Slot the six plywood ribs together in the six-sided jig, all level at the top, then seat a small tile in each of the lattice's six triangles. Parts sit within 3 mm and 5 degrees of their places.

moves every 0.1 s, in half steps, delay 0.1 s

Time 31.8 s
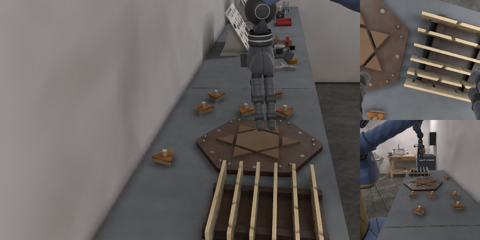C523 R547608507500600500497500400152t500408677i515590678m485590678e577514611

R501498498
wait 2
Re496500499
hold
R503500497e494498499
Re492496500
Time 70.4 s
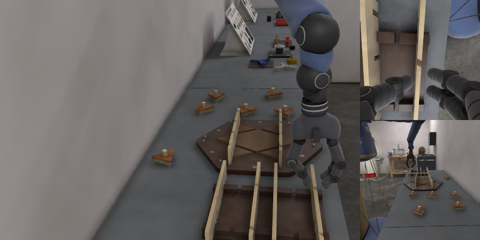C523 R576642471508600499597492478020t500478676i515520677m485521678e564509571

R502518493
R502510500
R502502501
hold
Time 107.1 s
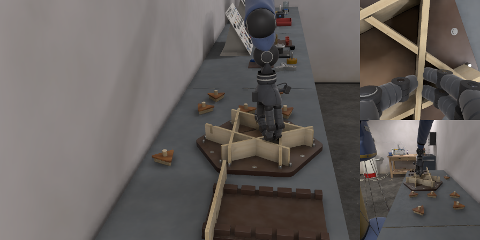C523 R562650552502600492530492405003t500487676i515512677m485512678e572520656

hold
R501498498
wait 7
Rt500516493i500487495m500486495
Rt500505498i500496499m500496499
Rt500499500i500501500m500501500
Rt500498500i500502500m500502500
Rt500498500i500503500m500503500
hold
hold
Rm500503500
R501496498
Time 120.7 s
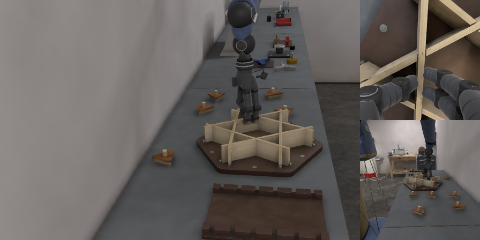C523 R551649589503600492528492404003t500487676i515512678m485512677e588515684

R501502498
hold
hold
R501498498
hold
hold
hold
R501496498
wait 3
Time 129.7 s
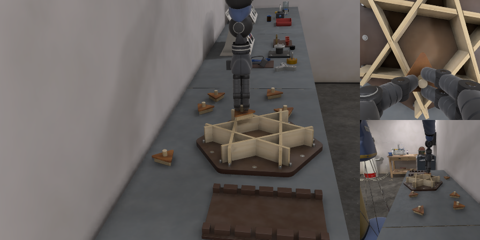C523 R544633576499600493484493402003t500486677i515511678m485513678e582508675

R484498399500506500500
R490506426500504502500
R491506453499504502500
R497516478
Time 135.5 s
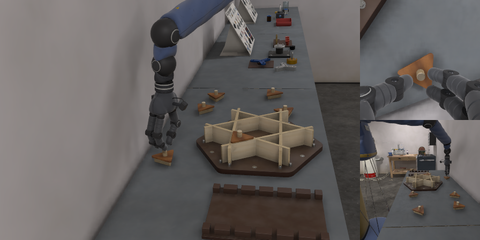C523 R477651555492600497440493421021t500477677i515521678m485521678e563525622

hold
R503500497
R503504497
R502512500
R502518500500502500500
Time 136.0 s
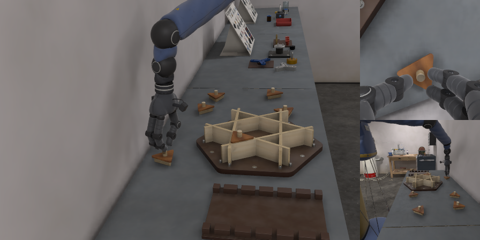C523 R477653555492600497439493421021t500477677i515521678m485521678e563527622

R501522498
R500520498
R500512500
R502506500
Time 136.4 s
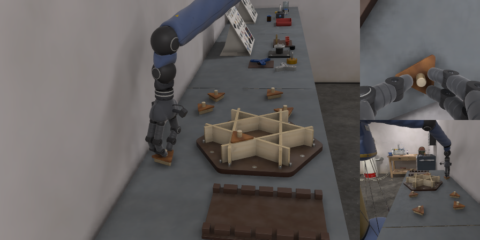C523 R477658555492600497439493421021t500477677i515521678m485521678e563530620

hold
hold
Rt500504500i500496500m500497500
Rt500505500i500495500m500496500
Rm500496500
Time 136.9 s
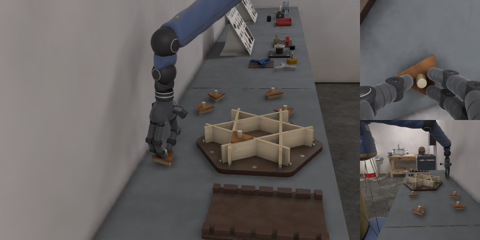C523 R477658555492600497439493421018t500479677i515520678m485520678e563530620

Rt500505500i500495500m500496500
Rt500505500i500495500m500496500
Rt500505500i500495500m500496500
Rt500505500i500495500m500496500
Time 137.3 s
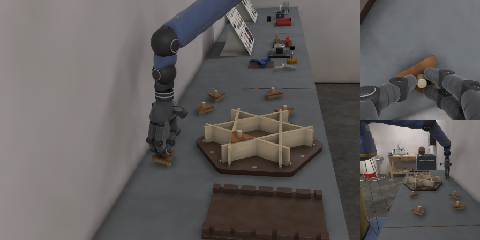C523 R477658555492600497439493421009t500484677i515515678m485516678e563530620

Rt500499500i500500499m500496500
Rt500501500i500499500m500499500
Rt500503498i500498499m500499499
hold
Ri500497499m500499499
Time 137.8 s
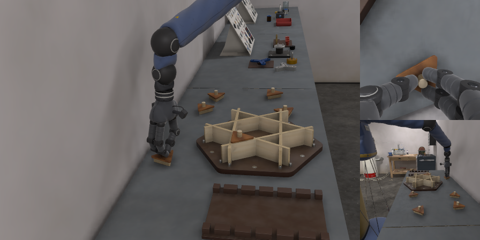C523 R477658555492600497439493421004t500486677i515513678m485513678e563530620

Rt500503499
hold
hold
R504496499
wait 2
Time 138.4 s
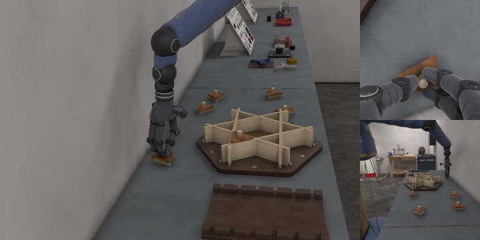C523 R477658555492600497439493421004t500487676i515512678m485514678e563530620

hold
R502488500
R502474500
R504448499e499470506
R506422499e499454513
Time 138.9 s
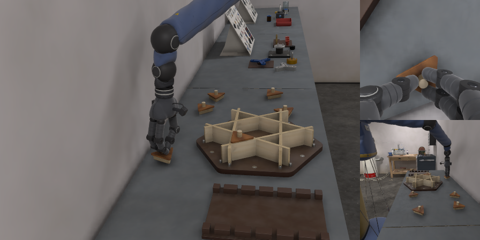C523 R477655555492600497439493421004t500487676i515512678m485514678e563529621

R513404503e501446522
R527404510500502500500e503448536
R556424519500504500500
R583450529500506498500
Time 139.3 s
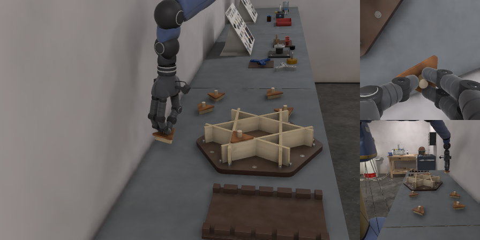C523 R481636557491600497438492422004t500487676i515512678m485514678e564517629

R606480538500508498500e526490592
R616492544500508498500
R624500544500508498500
R626502544501508498500
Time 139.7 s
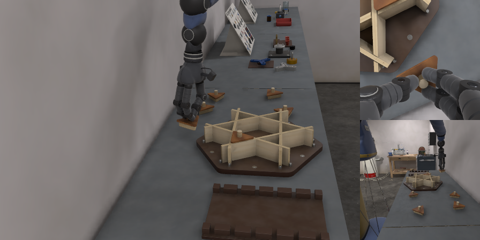C523 R504632566490599497434491425004t500487676i515512678m485514678e570512650

R619500541501508496500e535500576
R606502538499508496500
R581506528
R554514518501504498500
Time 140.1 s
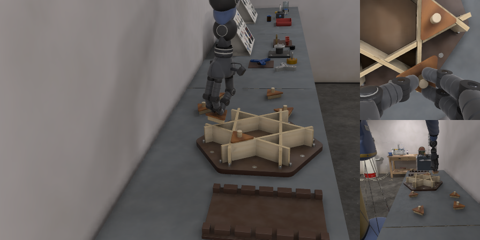C523 R528632575490599497430491429004t500487676i515512678m485514678e578512668

R527518508
R508520500
R501510498
hold
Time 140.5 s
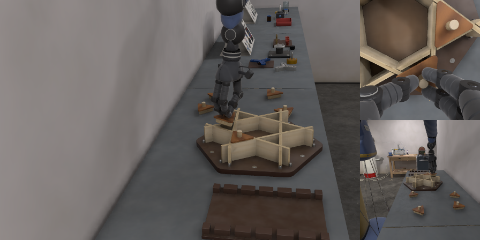C523 R532636577491600498429492430004t500487676i515512678m485514678e580515672

hold
hold
R502500500
R502502500498500499500
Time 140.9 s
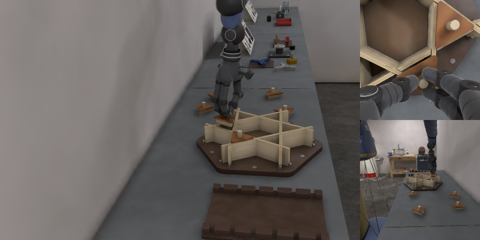C523 R532636577491600498429492430004t500487676i515512678m485514678e580515672

R502504500e502504510
R500506500498500499500e503506505
R501504498e503508505
R501500498498500500500e505504505
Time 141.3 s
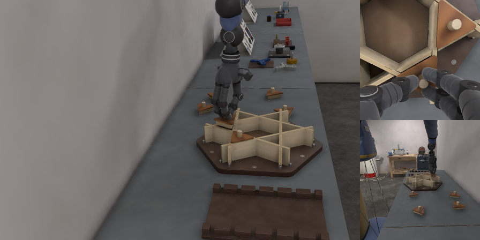C523 R532638577492600496429492430004t500487676i515512678m485514678e580516673

R504506499
R501506498
R503518497
R500514498
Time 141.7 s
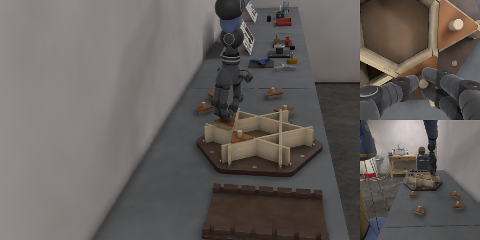C523 R532640577492600496429491430004t500487676i515512678m485514678e581518673

R502514500
R501510498
R503506497
R503502497
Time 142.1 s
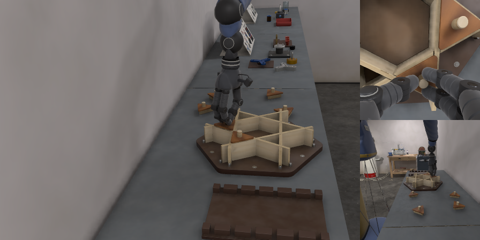C523 R532643577492600496429491430003t500487676i515512678m485514678e580520673

hold
hold
R502496500
R502488500
R504476499
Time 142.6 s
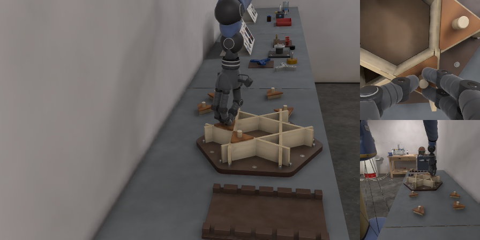C523 R532643577492600496429491430003t500487676i515512678m485514678e581519673

R503466497
R501470498
R501480498
R501490498
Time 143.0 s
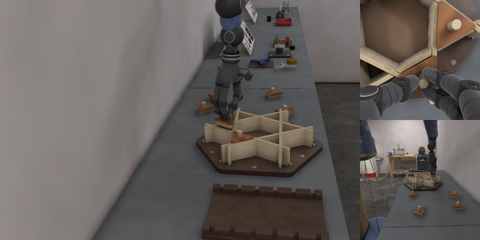C523 R532638577492600496429491430003t500487676i515512678m485514678e581517674

hold
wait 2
R503498497
R503500497
R503502497e500502500
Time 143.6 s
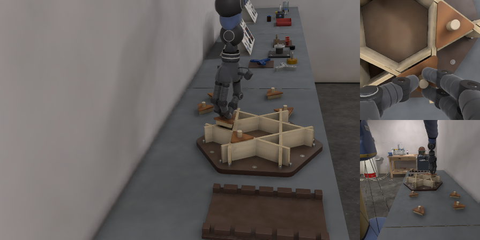C523 R532637577492600496429491430003t500487676i515512678m485514678e581517674

R501504498e495500497
R501504498
R502508500
R502510500
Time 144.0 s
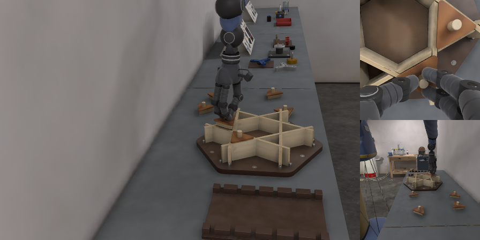C523 R532639577492600496429491430003t500487676i515512678m485514678e581517673

R503516497
R501516498
R501512498
R501506498
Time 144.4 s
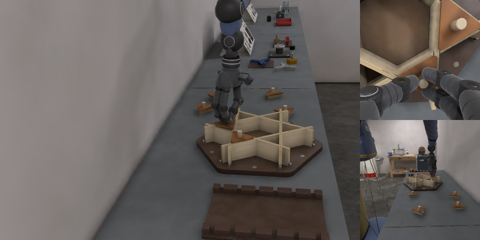C523 R532643577492600496429491430003t500487676i515512678m485514678e580519673

hold
hold
Rt500501500i500499500m500499500
Rt500497500i500503500m500502500
Rt500492500i500507500m500506500
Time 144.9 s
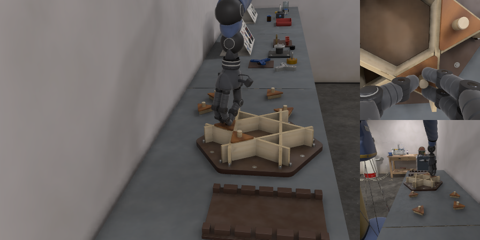C523 R533643577492600496429491430003t500487676i515512678m485514678e580520673

Rt500491500i500508500m500507500
Rt500491501i500508500m500506500
Rt500492501i500504500
Rt500493501
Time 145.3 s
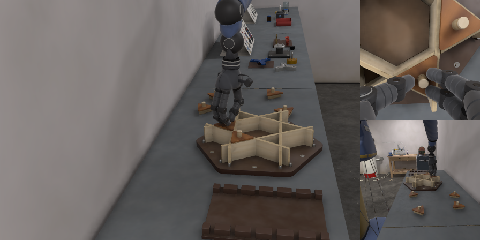C523 R532643577492600496429491430019t500479676i515521678m485521678e580520673

R502500500t500494501
R502494500
R503480497t500496502
R502468500t500500501
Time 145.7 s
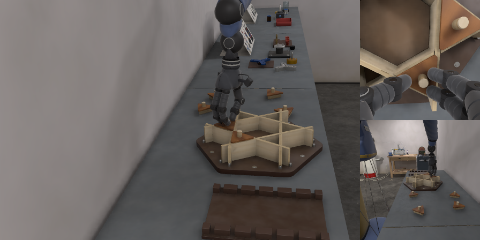C523 R533642577492600496429491430025t500474677i515521678m485521678e581519673

R501460504500498500500t500503500
R497466523500492500500
R491482549500486500500t500503499e521484536
R484496578500478500500e533488552
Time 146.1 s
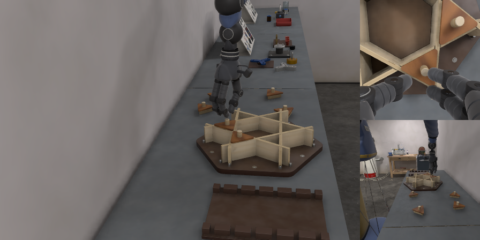C523 R531636583492600495433491426022t500477677i515521678m485521678e584515678

R476498605500470498500t500501500e544486561
R475498619500468498500
R474498623500466500500
R474498622502466500500e546492555
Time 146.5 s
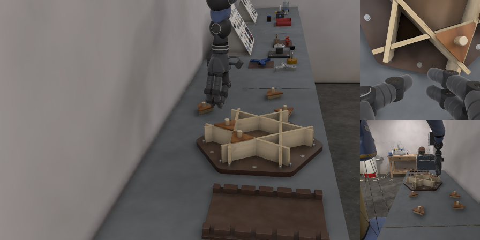C523 R526636608494600493452491413021t500477677i515521678m485521678e594512692

R474496622502466500500e539486542
R474494622502466500500e536486537
R474494623502466500500e533490533
R476502623502466500500e527496526
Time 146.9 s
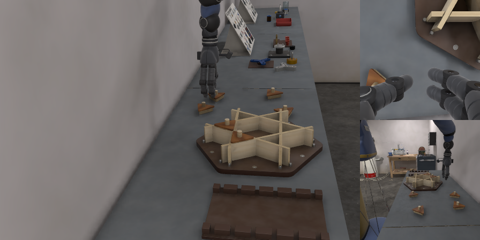C523 R520636631497600492473492404021t500478677i515521678m485521678e601509699

R477500617500468500500e521492520
R480512597502472500500e511502512
R486530569502480500500e498516499
R493548541502488500500
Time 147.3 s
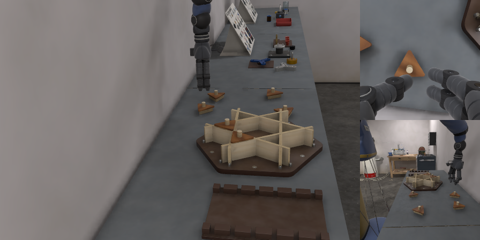C523 R515640657500600492497492400021t500478677i515521678m485521678e606509704

R498558517
R500552502
R501530498
R503512497
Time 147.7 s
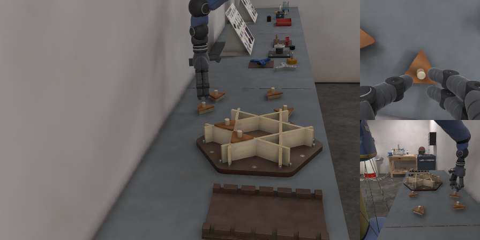C523 R515651659500600492499492400021t500478677i515521678m485521678e604513703

hold
hold
hold
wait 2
R501502498
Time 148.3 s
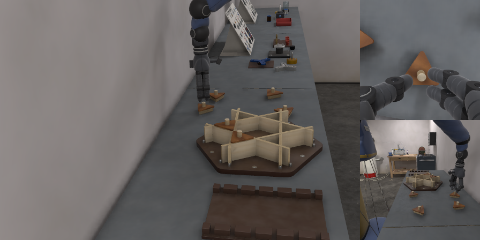C523 R515652659500600492499492400021t500478677i515521678m485521678e604515703

R501508496
R501518496
R503526497
R503522497
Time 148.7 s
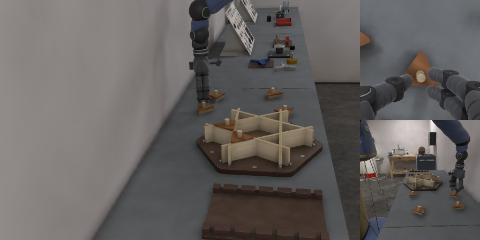C523 R514654659500600492499492400021t500478677i515521678m485521678e604516702

R501510498502498501500
hold
R503498497
hold
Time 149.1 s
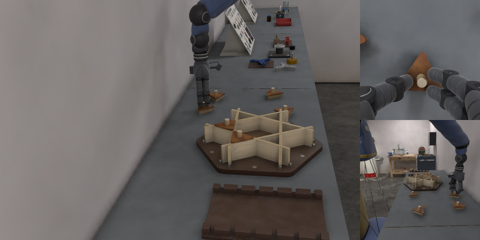C523 R514658659500600493500493400021t500478677i515521678m485521678e603518701

Rt500505500i500496500m500497500
Ri500495500m500496500
Rt500505500i500495500m500496500
R501496498t500505500i500495500m500496500
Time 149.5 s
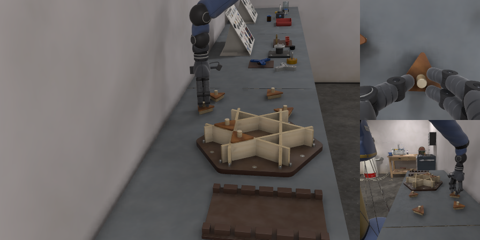C523 R515658659500600493500493400014t500482677i515518678m485519678e603518701

Rt500505500i500495500m500496500
Rt500505500i500495500m500496500
Rt500505500i500495500m500496500
Rt500501500i500499500m500495500
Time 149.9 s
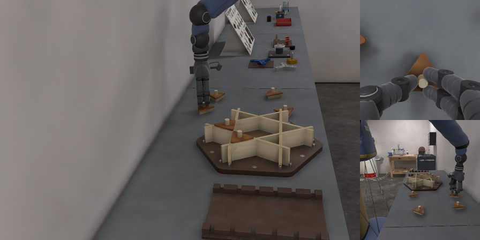C523 R514658659500600493500493400005t500487677i515513679m485515678e603518701

Rt500503499i500498499m500499500
Rt500503498m500499499
Rt500505498i500496499m500498499
hold
